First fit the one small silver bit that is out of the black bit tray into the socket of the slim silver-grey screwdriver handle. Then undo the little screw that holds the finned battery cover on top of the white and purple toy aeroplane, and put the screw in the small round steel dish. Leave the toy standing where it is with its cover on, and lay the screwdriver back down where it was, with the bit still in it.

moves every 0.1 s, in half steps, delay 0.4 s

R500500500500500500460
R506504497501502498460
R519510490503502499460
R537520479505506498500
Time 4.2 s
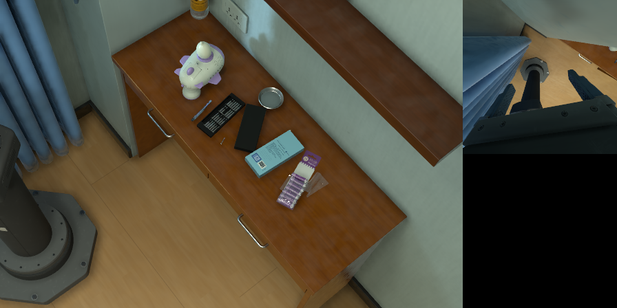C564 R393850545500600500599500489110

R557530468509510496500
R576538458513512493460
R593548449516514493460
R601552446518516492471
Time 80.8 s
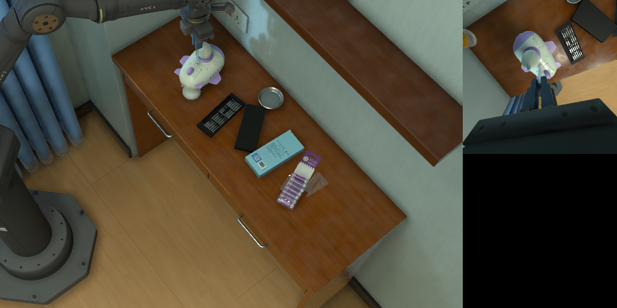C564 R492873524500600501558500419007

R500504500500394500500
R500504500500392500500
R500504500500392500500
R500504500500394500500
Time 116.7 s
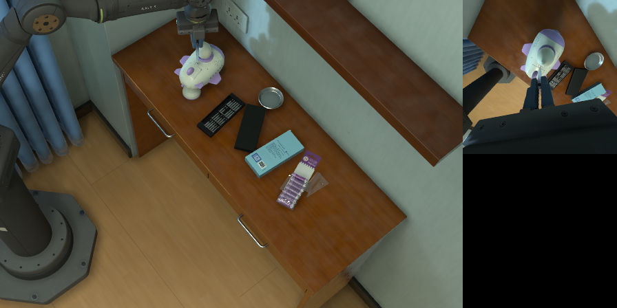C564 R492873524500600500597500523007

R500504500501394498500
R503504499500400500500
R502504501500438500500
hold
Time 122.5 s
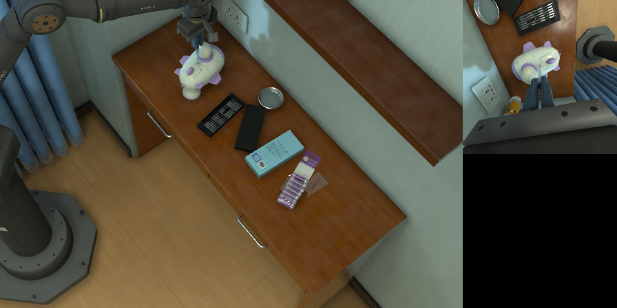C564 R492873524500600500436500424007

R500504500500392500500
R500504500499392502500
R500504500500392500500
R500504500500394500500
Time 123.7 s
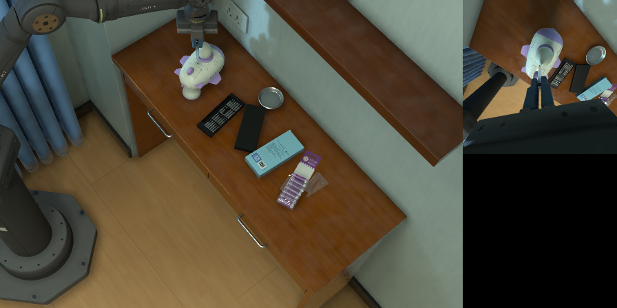C564 R492873524500600500599500512007

R500504500500392500500
R500504500500392500500
R500504500500398500500
R500504500500436500500
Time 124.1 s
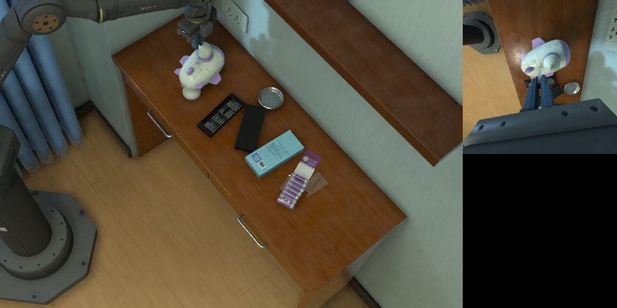C564 R492873524500600500560500580007

R500504500500476500500
hold
hold
R500498500
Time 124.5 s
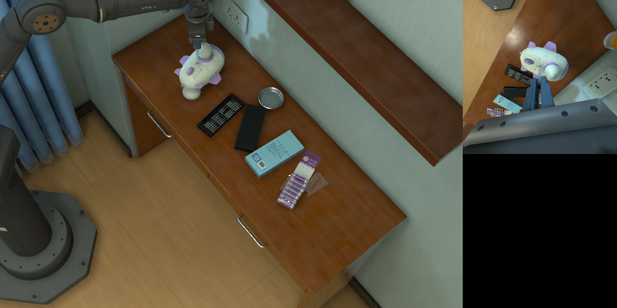C564 R492873524500600500490500599007

R500494500500508500500
R500492500500546500500
R502494501500586500500
R502498501500604500500
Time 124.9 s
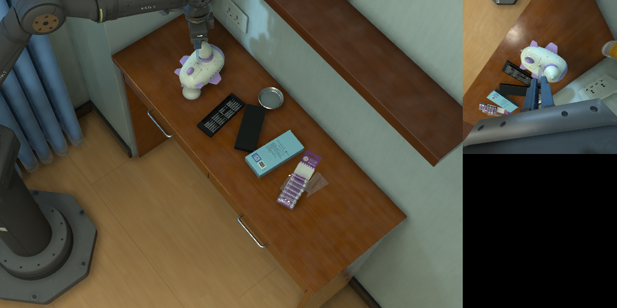C564 R492873524500600500485500599007

R500500500500608500500
R500500500500608500500
R500500500498608499500
R500500500498608499500
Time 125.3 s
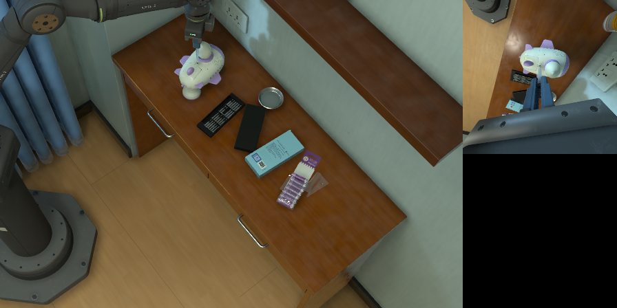C564 R492872524500600500528500596007

R500500500500606500500
R500500500500608500500
R500500500500608500500
R500498500500608500500
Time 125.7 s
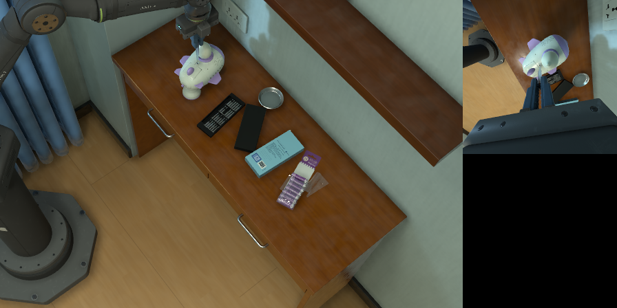C564 R492872524500600500589500546007

R500498500500608500500
R500500500500610500500
R500500500500608500500
R500500500500608500500
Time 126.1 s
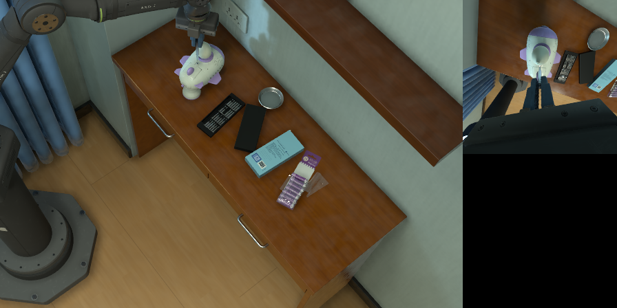C564 R492872524500600500595500468007

R500500500500608500500
R500500500500610500500
R500500500500610500500
R500500500500610500500
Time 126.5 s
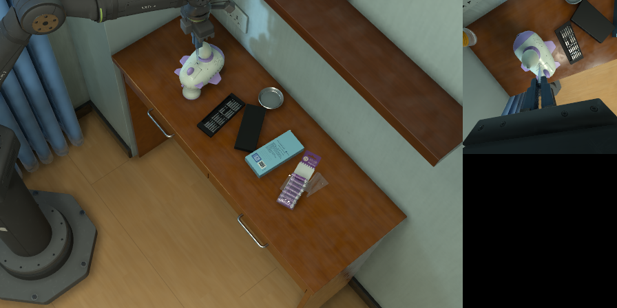C564 R492872524500600500542500409007

R500500500500608500500
R500500500500608500500
R500500500498608499500
R500500500498608499500
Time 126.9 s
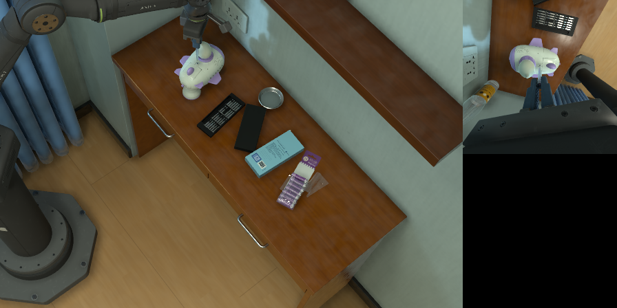C564 R492872524500600500462500407007

R499500502500602500500
R500500500500564500500
hold
hold
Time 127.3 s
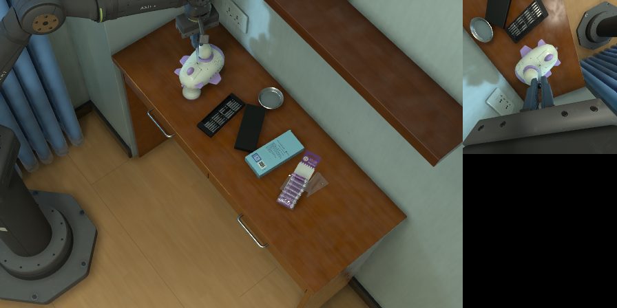C564 R492872524500600500407500464007

hold
hold
R500500500500478500500
R500500500500458500500
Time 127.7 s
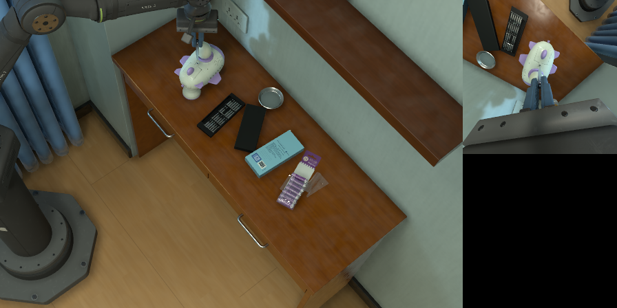C564 R492872524500600500400500501007

R500500500500468500500
R500500500500488500500
hold
hold
hold
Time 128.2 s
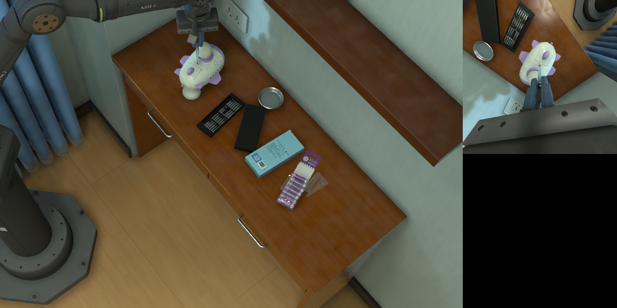C564 R492872524500600500402500483007

R500502500
R500506500
R500506500
R500506500
R500504500500492500500
R500504500500478500500
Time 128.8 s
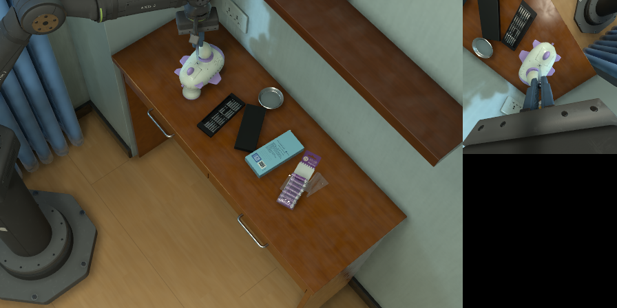C564 R492872524500600500402500480007

R500504500500446500500
R500504500500414500500
R500504500500398500500
R500504500502394501500
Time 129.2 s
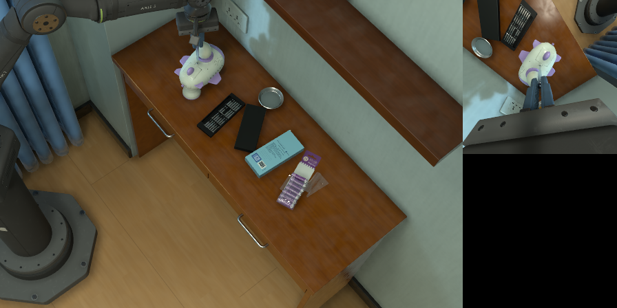C564 R492873524500600500402500478007

R500504500502394501500
R500504500500396500500
R499504502500398500500
R498504499499398502500
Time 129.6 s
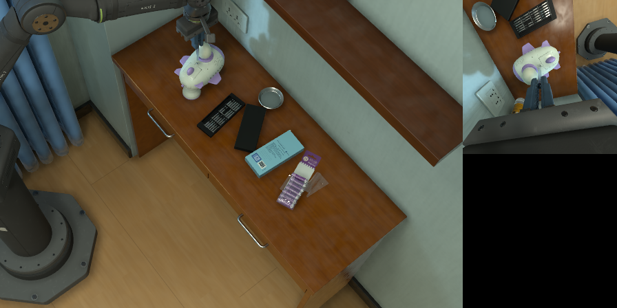C564 R492873524500600500428500431007

R498504499500394500500
R500504500500396500500
R500504500500396500500
R500504500500394500500
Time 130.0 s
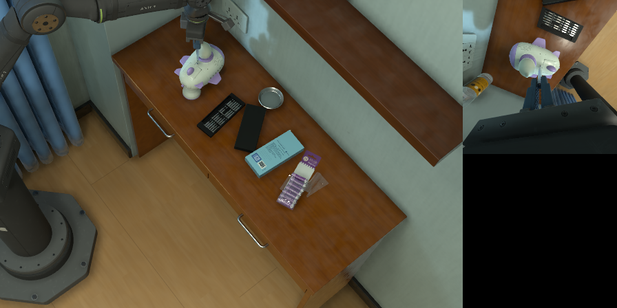C564 R492873524500600500497500400007

R500504500500396500500
R500504500500398500500
R500504500500396500500
R500504500500396500500
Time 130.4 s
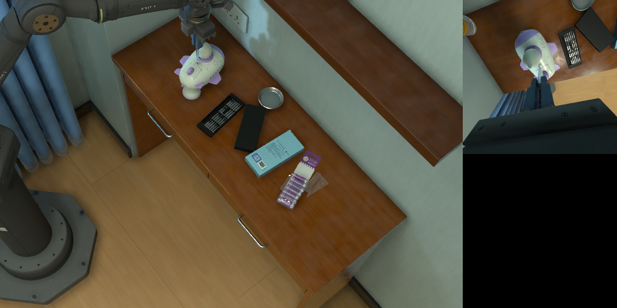C564 R492873524500600500569500427007

R500504500500396500500
R500504500500396500500
R500504500500398500500
R500504500500396500500
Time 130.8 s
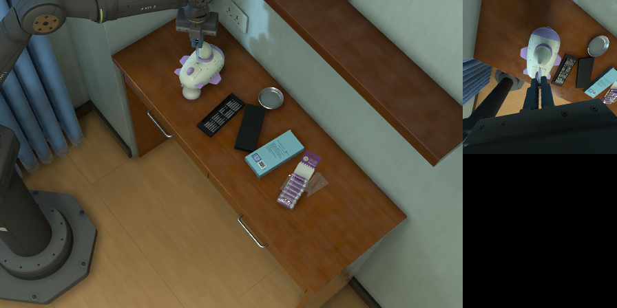C564 R492873524500600500600500497007

R500504500500394500500
R500504500500394500500
R500504500500396500500
R500504500500402500500
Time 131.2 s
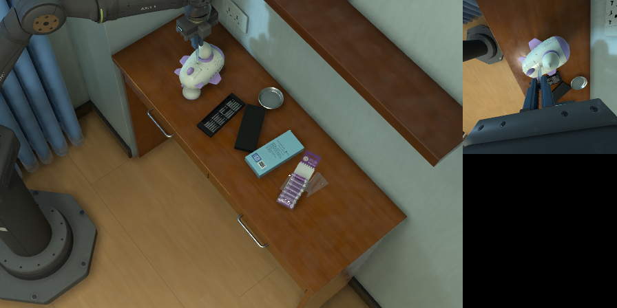C564 R492873524500600500574500567007

R500504500501440498500
hold
hold
R502504501500500500500
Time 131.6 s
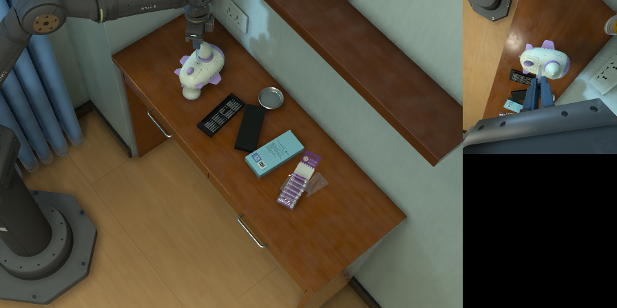C564 R492873524500600500504500600007

hold
hold
R502498501
R502494501500508500500
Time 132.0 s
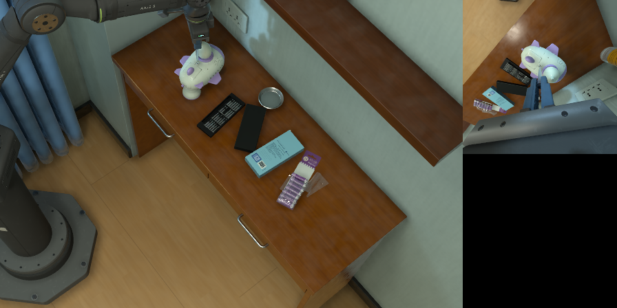C564 R492873524500600500478500597007

R500492500500546500500
R500496500500586500500
R500498500501604498500
R500500500500608500500
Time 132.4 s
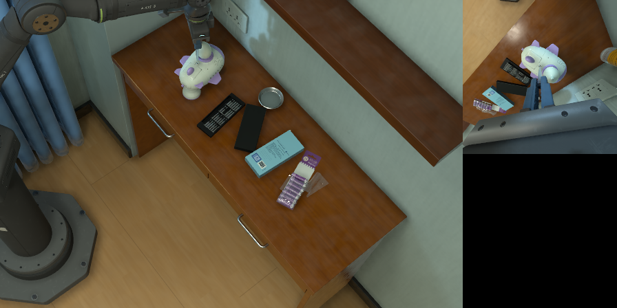C564 R492873524500600500477500597007

R500498500500608500500
R500500500500608500500
R500498500500606500500
R500500500500606500500
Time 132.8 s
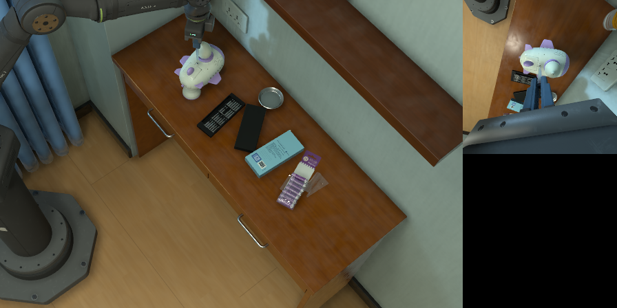C564 R492872524500600500529500596007

R500500500500606500500
R500500500500608500500
R500500500500606500500
R500500500500610500500
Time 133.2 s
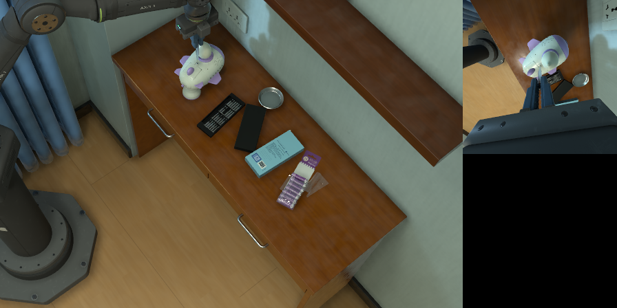C564 R492872524500600500589500545007

R500500500499608502500
R500500500499608502500
R500500500500608500500
R500500500501610498500
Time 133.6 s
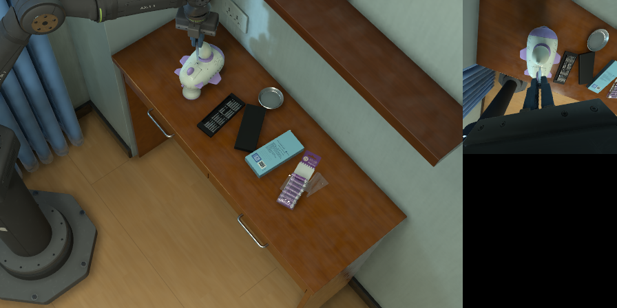C564 R492872524500600500595500468007

R500500500500608500500
R500500500500608500500
R500500500500608500500
R500500500500610500500
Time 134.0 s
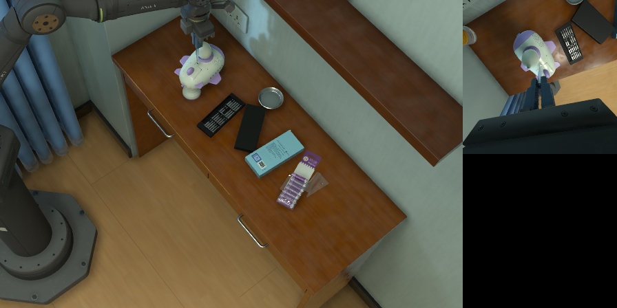C564 R492872524500600500542500409007

R500500500500610500500
R500500500500610500500
R500500500500606500500
R500500500500600500500
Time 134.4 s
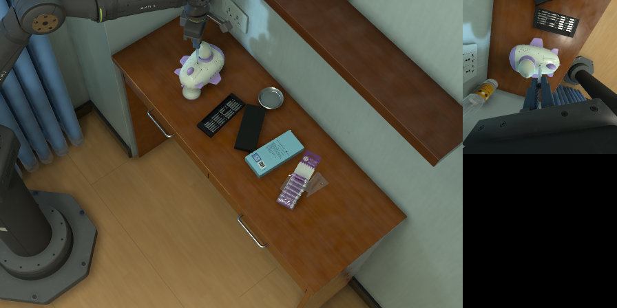C564 R492872524500600500465500406007

R500500500500562500500
R500500500500524500500
hold
hold
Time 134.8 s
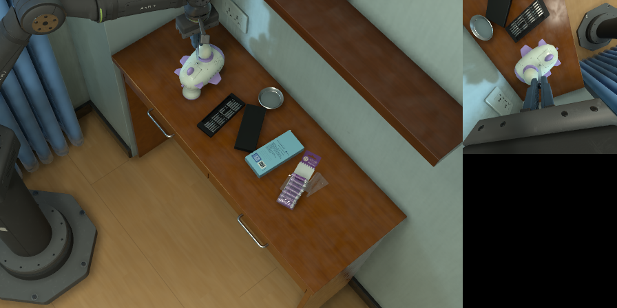C564 R492872524500600500408500461007

hold
R500502500
R500504500
R500506500
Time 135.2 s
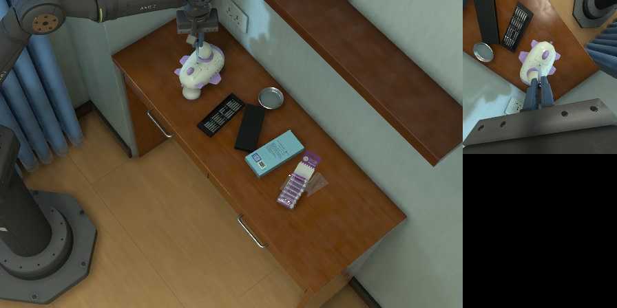C564 R492872524500600500401500488007

R500506500
R500504500500492500500
R500504500500480500500
R500504500500446500500
R500504500500412500500
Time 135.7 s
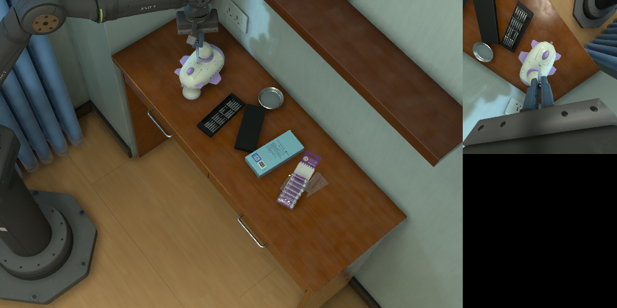C564 R492873524500600500401500488007

R500504500500396500500
R500504500500394500500
R500504500500394500500
R500504500500394500500
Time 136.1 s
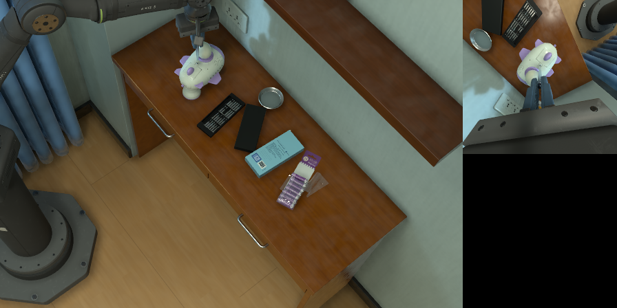C564 R492873524500600500408500460007

R500504500500392500500
R500504500500396500500
R500504500500392500500
R500504500500392500500
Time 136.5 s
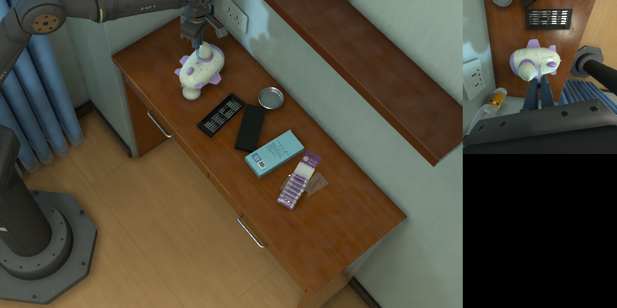C564 R492873524500600500464500407007

R500504500500392500500
R500504500500394500500
R500504500500396500500
R500504500500394500500
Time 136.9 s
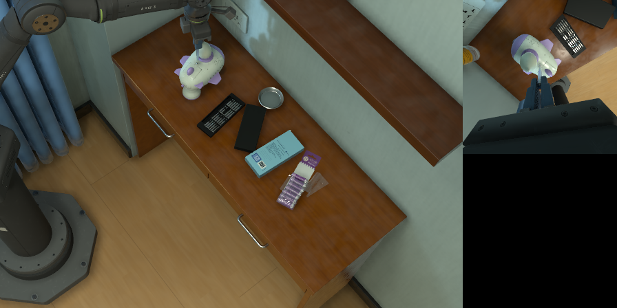C564 R492873524500600500541500409007

R500504500500394500500
R500504500500392500500
R500504500500392500500
R500504500500394500500
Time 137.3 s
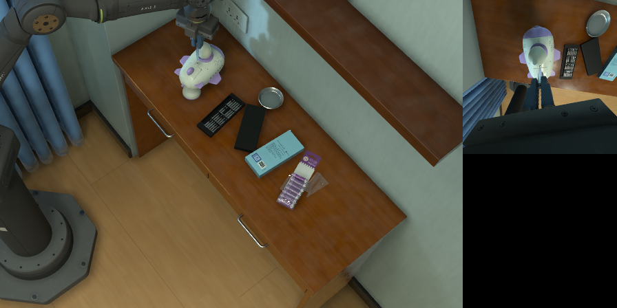C564 R492873524500600500593500464007

R500504500500394500500
R500504500500394500500
R500504500501394498500
R500504500501392498500
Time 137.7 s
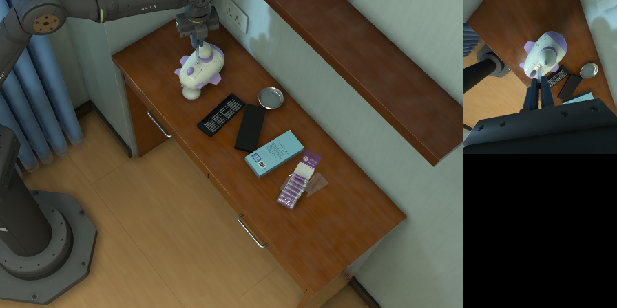C564 R492873524500600500591500541007

R500504500500394500500
R500504500500402500500
R500504500500438500500
hold
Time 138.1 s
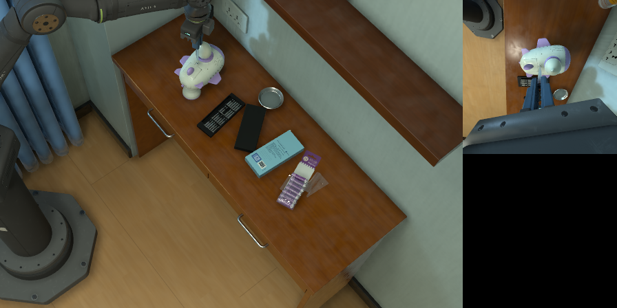C564 R492873524500600500535500594007

hold
R500504500500500500500
hold
R500502500
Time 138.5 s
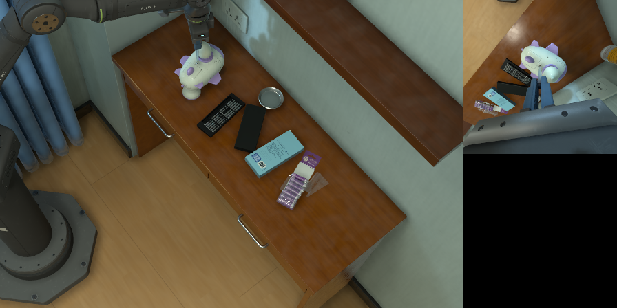C564 R492873524500600500478500598007

R500498500
R500494500500508500500
R500492500500546500500
R500494500500586500500
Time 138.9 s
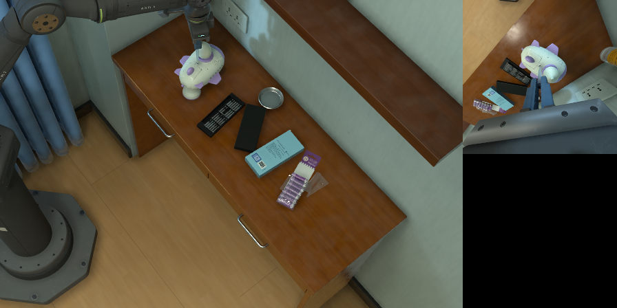C564 R492873524500600500478500597007

R500498500500602500500
R502500501500606500500
R502500501500606500500
R500500500500608500500
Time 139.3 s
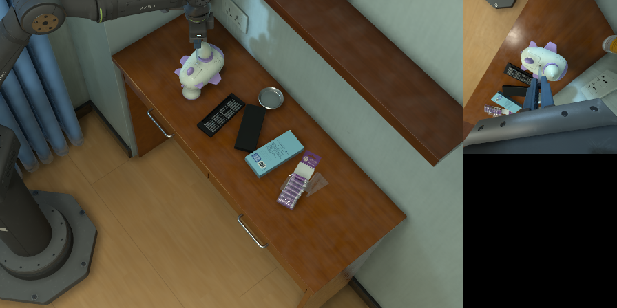C564 R492872524500600500501500600007

R500500500498608499500
R500500500498608499500
R500500500500608500500
R500498500500606500500
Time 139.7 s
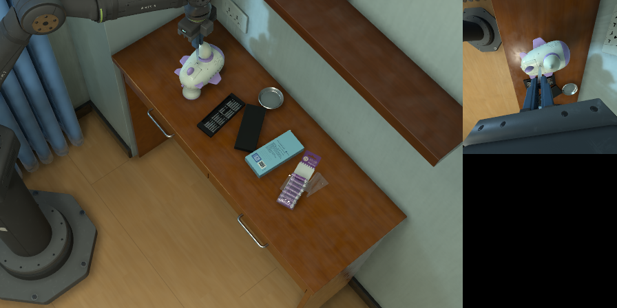C564 R492872524500600500572500570007

R500500500500608500500
R499500502500608500500
R500500500500606500500
R500500500500608500500
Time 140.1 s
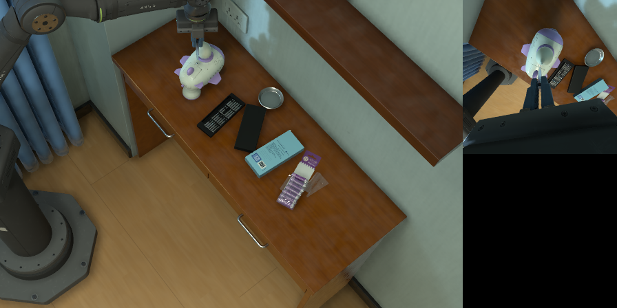C564 R492872524500600500600500497007

R500500500500610500500
R500500500500606500500
R500500500500606500500
R500500500500606500500
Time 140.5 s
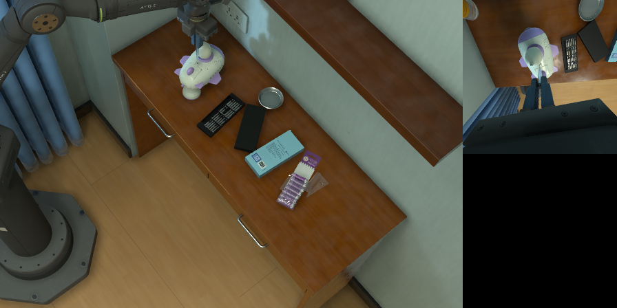C564 R492872524500600500567500426007

R500500500500606500500
R500500500500606500500
R500500500500610500500
R500500500500606500500
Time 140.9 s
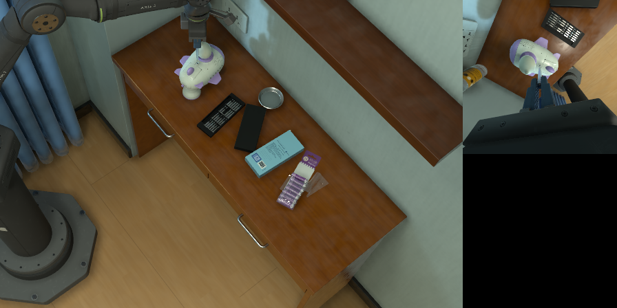C564 R492872524500600500493500400007

R500500500498606499500
R500500500498600499500
R500500500501562498500
R500500500501524498500
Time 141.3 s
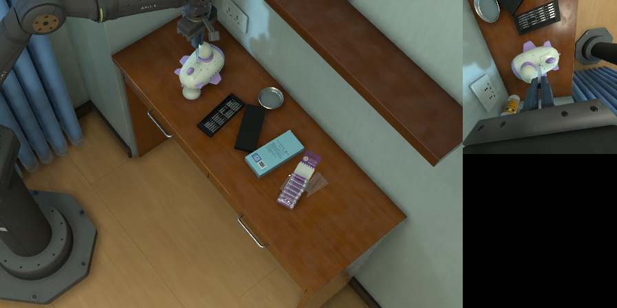C564 R492872524499600500423500436007

R500498500500504500500
hold
hold
hold
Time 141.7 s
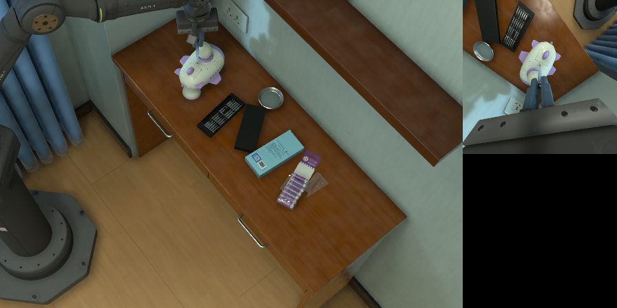C564 R492872524500600500401500488007

R498500499500456500500
R498500499500420500500
R498500499500440500500
hold
R500500500
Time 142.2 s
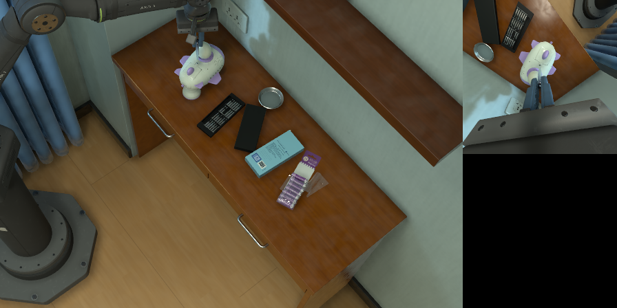C564 R492872524500600500401500488007

R500500500500500500500
hold
hold
R502500501
